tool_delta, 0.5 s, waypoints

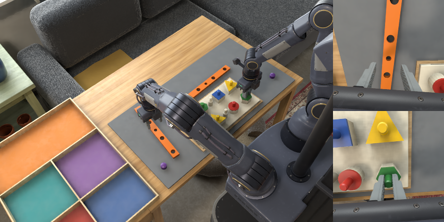R 278 1167 921, 0 100 0, 75 0 66, 15. L -137 1152 776, 1 100 0, 82 0 57, 50. Base. Camera 1233, -6 81 59, 100 7 0

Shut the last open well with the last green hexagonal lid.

R500500500500500501515 L500500500 B500500500
